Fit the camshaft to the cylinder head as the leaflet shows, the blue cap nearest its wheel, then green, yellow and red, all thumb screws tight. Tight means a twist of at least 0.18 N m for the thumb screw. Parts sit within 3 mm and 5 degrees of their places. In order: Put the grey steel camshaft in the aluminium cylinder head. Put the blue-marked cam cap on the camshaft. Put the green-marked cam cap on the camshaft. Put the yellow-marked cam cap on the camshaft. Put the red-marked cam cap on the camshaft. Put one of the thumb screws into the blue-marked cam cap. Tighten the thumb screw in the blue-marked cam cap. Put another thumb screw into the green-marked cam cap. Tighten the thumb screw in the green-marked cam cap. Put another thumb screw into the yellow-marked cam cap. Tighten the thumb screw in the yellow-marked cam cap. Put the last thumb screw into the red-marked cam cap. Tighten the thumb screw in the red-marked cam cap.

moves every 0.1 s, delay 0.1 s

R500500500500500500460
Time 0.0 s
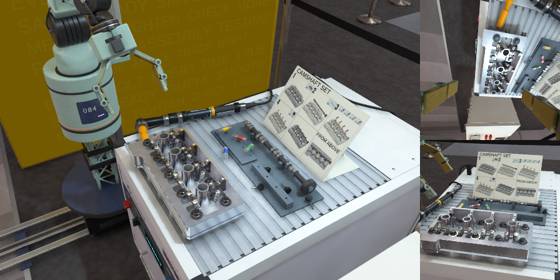C539 R442664499537586465584486553176e378488576

R506503502500499500460
R515508505501498500460
R528515510503497501460
R539521514504497500460
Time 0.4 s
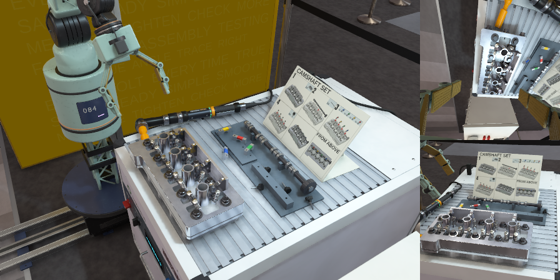C539 R445665500537586466583486554163e380488575

R546525517504498499460
R549527518504499499460
R549527518504499498460
R549528518504499498460
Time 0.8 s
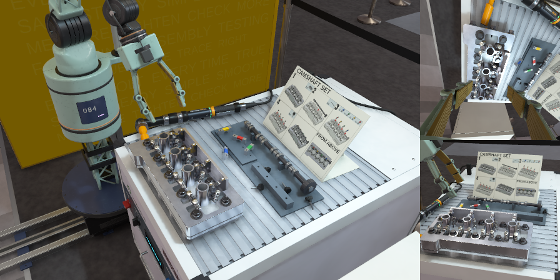C539 R464675507537589472582484555098e395493568

R548527518503500498460
R549527519503500498468
R548527519502500497500
R548527518502500497500
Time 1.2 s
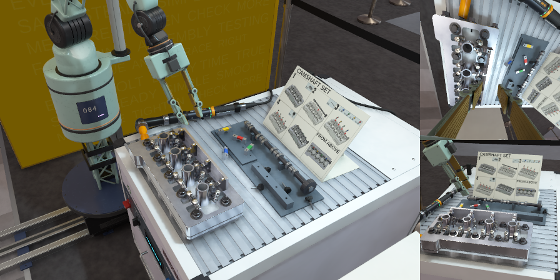C539 R484686514537589475582481554045e414501564

R548527519502501497500
R549526518
R549526518501502498500
R549525518501502497500
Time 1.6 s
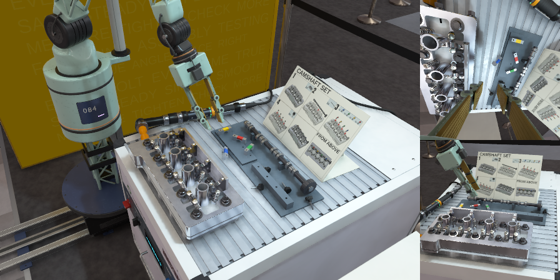C539 R502696520538589476583478552045e433510563

R548525518501502497500
R548526517500502497500
R548526518500503497500
R549526518500504497500
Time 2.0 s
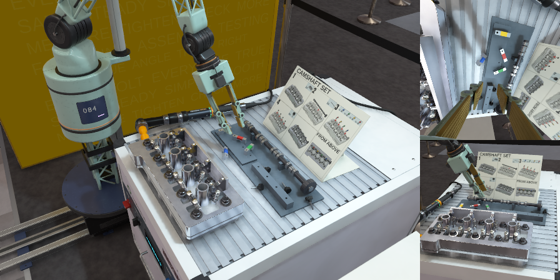C539 R524708529539589476585476548045e450521566

R549525517500504496500
R549526517500503496500
R545525515500502496500
R540524512
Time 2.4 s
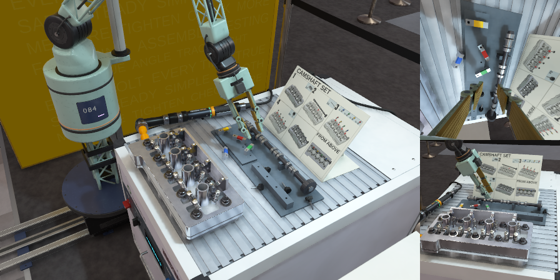C539 R541718535540588474586474543045e466533572

R530521507
R518516500
R509509497
R503503498
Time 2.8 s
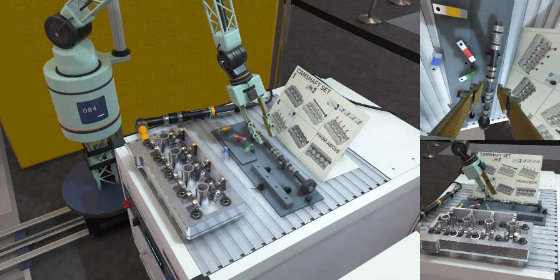C539 R554727538540588474586473543045e476544574

hold
hold
R501501499500500500483
R503509497
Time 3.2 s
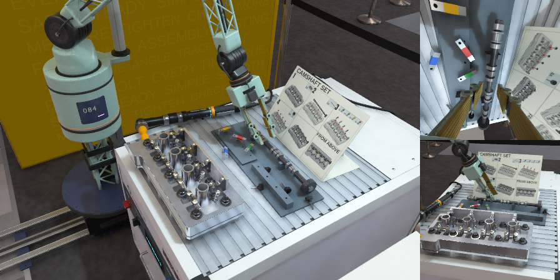C539 R554728538541587474586472543045e477544573

R507516494
R510522492
R510521493
R508519495499500499500
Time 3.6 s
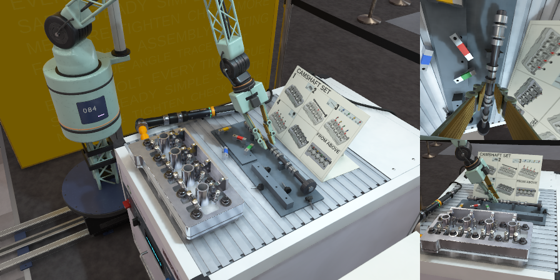C539 R557734535541588474586473543028e480550571

R507513496
R503507498
hold
hold
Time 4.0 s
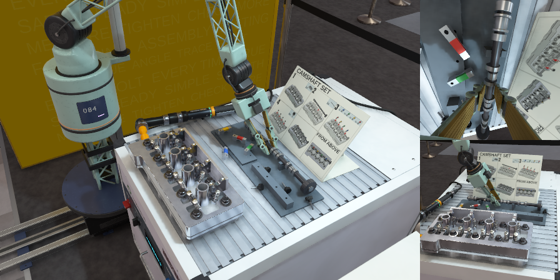C539 R560739534541587473586472543028e484555570

R500500500500500500472
hold
hold
hold
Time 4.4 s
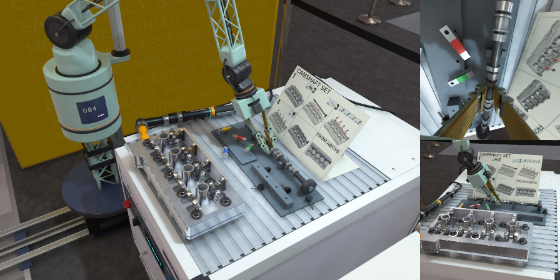C539 R559739534541587473586472543018e484555570

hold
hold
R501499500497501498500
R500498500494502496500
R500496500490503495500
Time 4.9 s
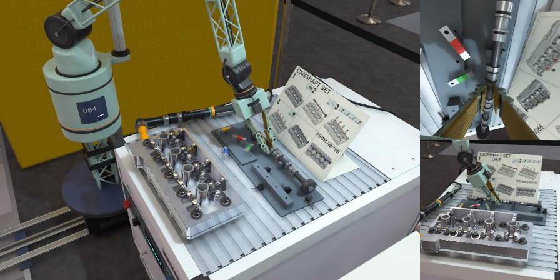C539 R559739534542586472586472543017e484556570

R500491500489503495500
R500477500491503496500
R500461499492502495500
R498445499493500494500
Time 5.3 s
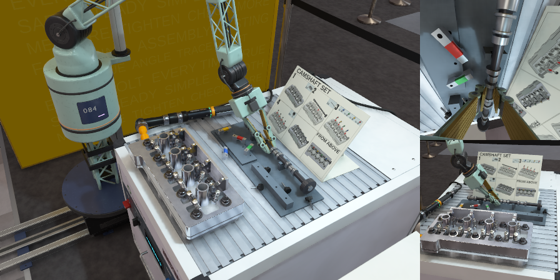C539 R559738534546580461586472543018e487557576

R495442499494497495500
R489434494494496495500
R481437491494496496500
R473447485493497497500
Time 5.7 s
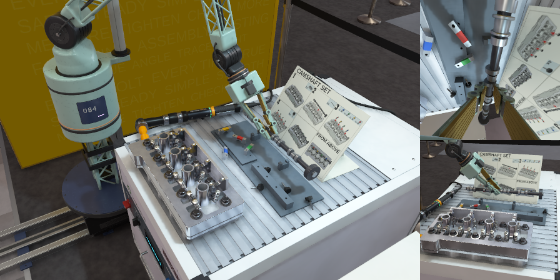C539 R557717533551576459583470546020e476541578

R466459479493498498500
R458471475494499499500
R453480474495500500500
R452490472495501502500
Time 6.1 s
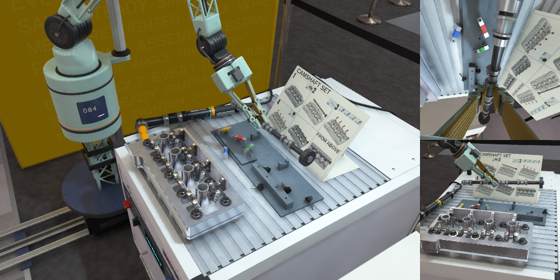C539 R546702527554573458580471552018e461527574

R452494471495502503500
R451495472496502503500
R450493472496502501500
R450494473495503501500
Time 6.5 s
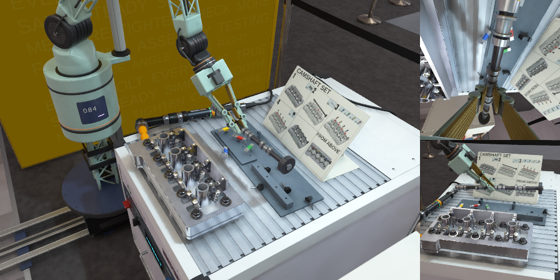C539 R523699515550575458581476554018e451522565

R450497473496503502500
R451498472497503502500
R451499471497503501500
R454505474497505502500
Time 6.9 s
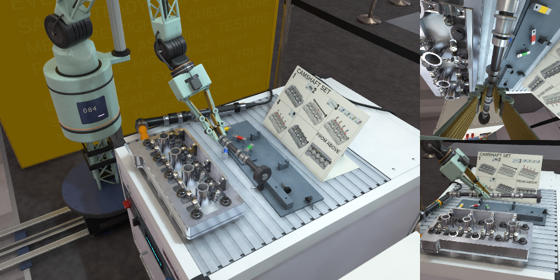C539 R506700505548576456582479554018e441520555

R459511478498505503500
R472518485499504503500
R486518491498502501500
R496516498
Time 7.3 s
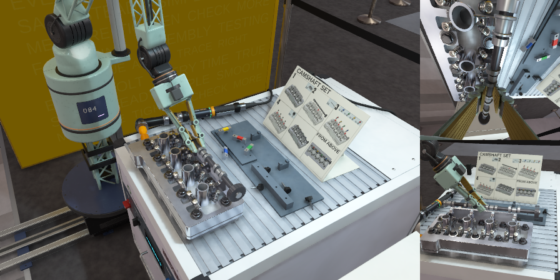C539 R487705494542580457585482550018e436521544

R499513503498501501500
R500508502
R500504500
R500506501
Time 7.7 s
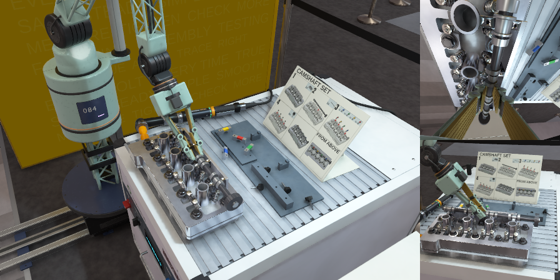C539 R486711493539581457586484549018e440526540

hold
hold
R501505499500500501510
R500505499500500500505
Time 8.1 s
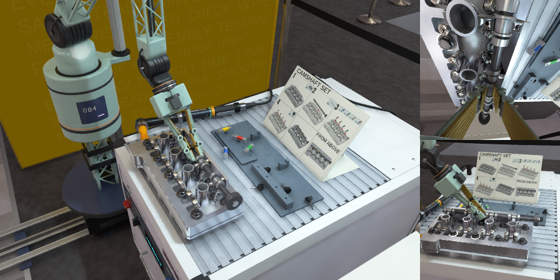C539 R486713494541579455586484549018e442528539

hold
hold
hold
hold
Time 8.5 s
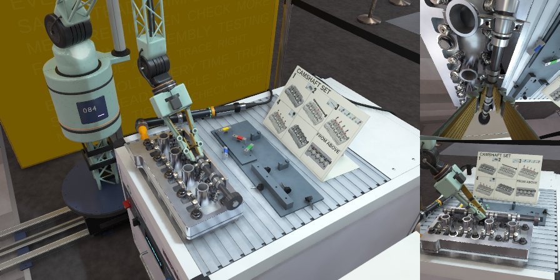C539 R486713494541579455586484549022e442528539

R500503500504500502500
R499499501507499504500
R495490505
R492478509503499501500
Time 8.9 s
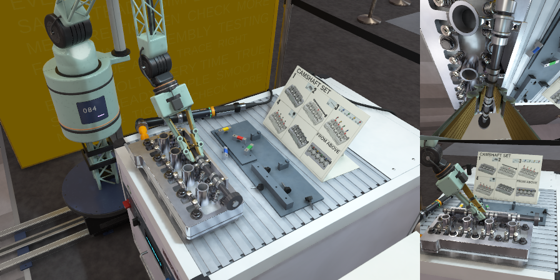C539 R485713494538583460586484549023e440526540

R491469516503502497500
R494467519504506494500
R500474521507510492500
R507484519509513491500
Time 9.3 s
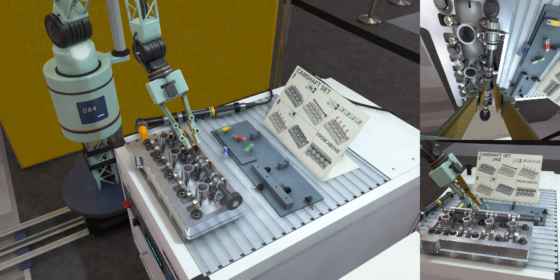C539 R483702499540583461587479545023e431516547

R510493516511514491500
R511495517512514490500
R512496517512513491500
R513498517513513491500
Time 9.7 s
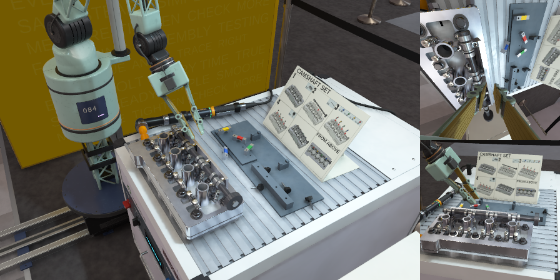C539 R486697507544583465590461521023e429512553

R514498517513513491500
R513498516513513492540
R514499516513513492540
R514500516513514493540
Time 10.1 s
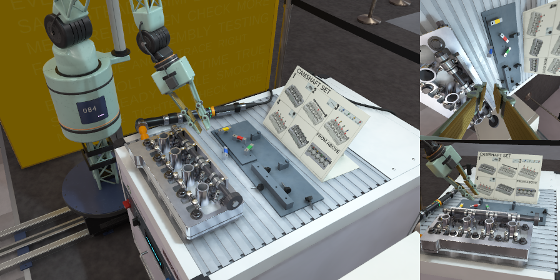C539 R492696514547583470586450495024e429511556

R514501516513514493540
R515502516513513493531
R515504516513513494500
R514506515514513495500
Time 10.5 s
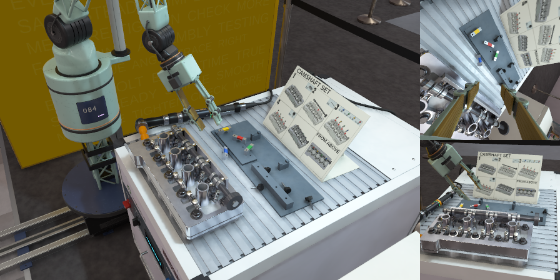C539 R497697520549583474579445472068e432512558

R513508514514513495500
R512510513514514495500
R512512513514514496500
R511514511514514497500
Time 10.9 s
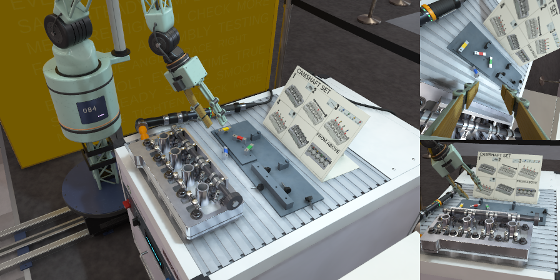C539 R503700526550584480565448444070e436514559

R509516509514514498500
R508516509513514498500
R507517507513515498500
R507518506513515499500
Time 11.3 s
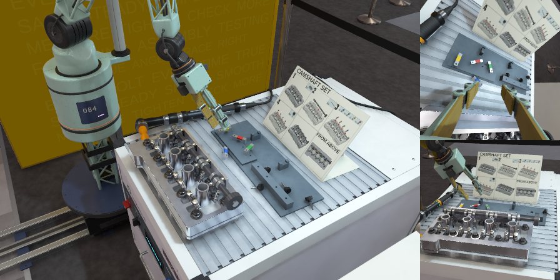C539 R507706530549586485551458425070e441518557

R506519505513515499500
R505518505512515500500
R503519503512515500500
R504519502512516500500
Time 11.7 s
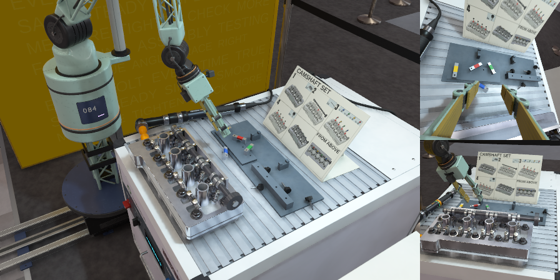C539 R510714532547588490530474408070e447524554

R503519502512516500500
R502520502511515501500
R501523501510514502500
R502526500509512502500
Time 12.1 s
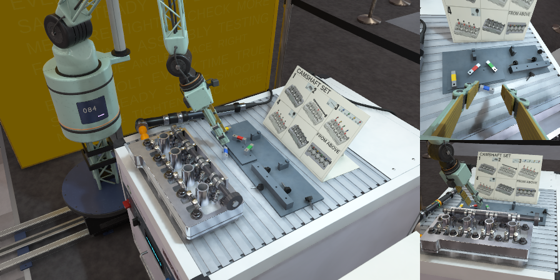C539 R511723533544589494508490401070e453530550

R502523500506507501500
R501518500502502501500
R500510500
hold
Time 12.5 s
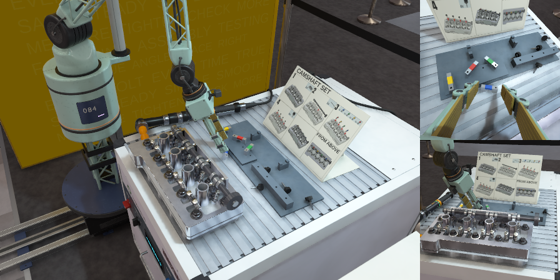C539 R511731533542590497499497400070e458538546

R500499500500500500500
hold
R500500500
R500501500500500500504
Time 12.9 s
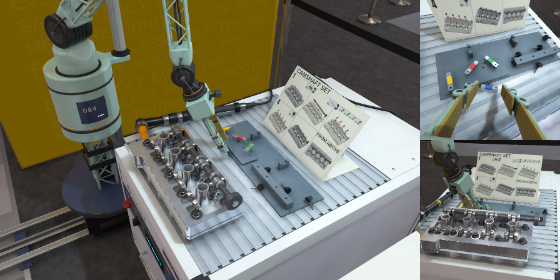C539 R512732533542591497500497400070e459538546

R501506500501500502500
R502512499501501504500
R503516499501501505500
R503517499501501504500
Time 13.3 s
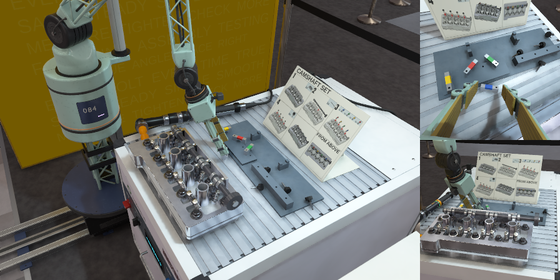C539 R512735533539592498499498400074e460540546

R503514499501500503500
R502510500
R501505500
hold
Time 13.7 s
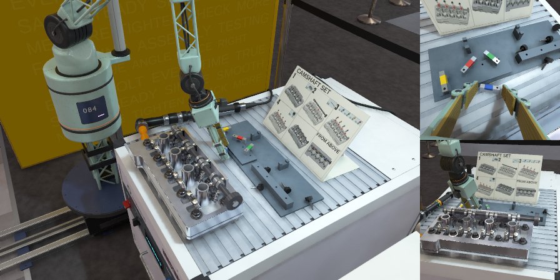C539 R513740532536593499499499400074e464545545

hold
R500499500500500500460
R500500500500500500460
R500500500500500500460
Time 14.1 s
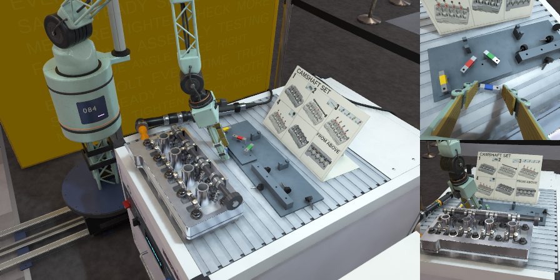C539 R513740532536593499499499400072e464545544

R500500500500500500460
R500500500500500500490
R500500500500500500490
R500500500500500500490
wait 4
R499489501499500499500
R499476501499501498500
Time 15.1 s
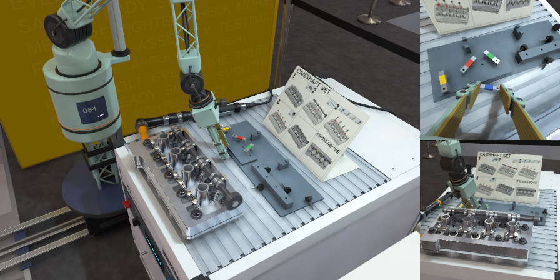C539 R513740532536593499499499400058e464545545

R498460499499506495500
R498452497500510493500
R496448494500513490500
R495448490499515489500
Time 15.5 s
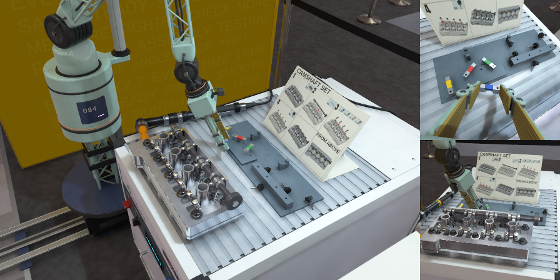C539 R513729532540592496493498400058e456534549

R495453482498516489500
R495458476498516490500
R495466467498517491500
R494475460497517491500
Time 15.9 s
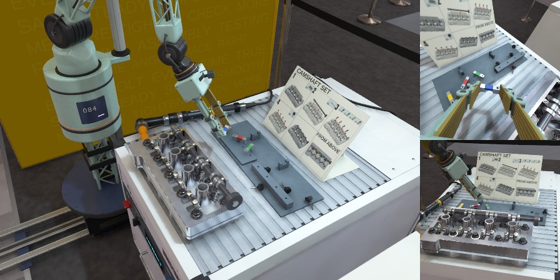C539 R510708527551585485472499404058e443521555

R495485454496518492500
R495494451495519493500
R495499448495520494500
R494500447494520494500
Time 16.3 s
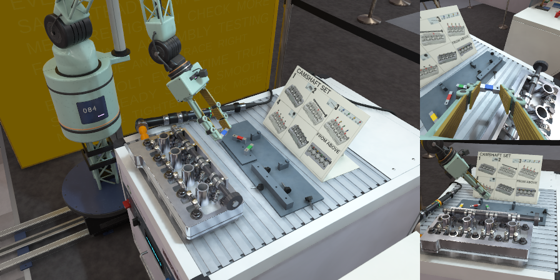C539 R508699508555577468448502415058e438519552

R494501446493520495500
R495502447492520495500
R495503447491520495500
R495503447491519496500
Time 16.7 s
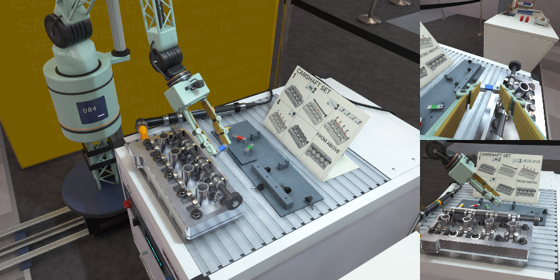C539 R506699490551571452430502428058e442524545

R495505451492516497500
R496506458493513497500
R498510472495508499500
R499512487
